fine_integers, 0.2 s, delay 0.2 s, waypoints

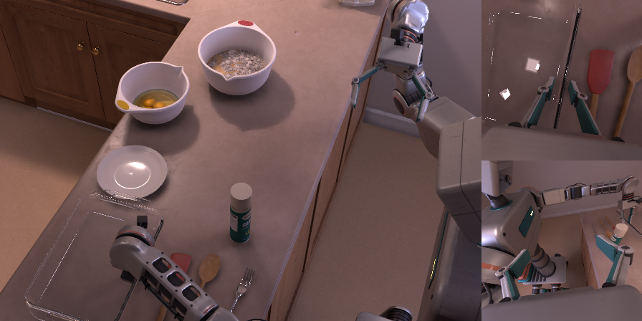R 323 -258 1284, -8 89 -44, 100 10 1, 144. L 787 175 950, 18 -28 -94, -98 -7 -17, 34. Camera 277 872 2392, 22 -60 -77, -93 -36 2
32286,-25772,128390,-14464,-16041,-9120,14390,78667,17481,94963,21831,-20893,5085,3428

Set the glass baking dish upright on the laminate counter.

32278,-25756,128401,-14460,-16037,-9120,14398,78943,17068,93563,21953,-20725,5245,3430
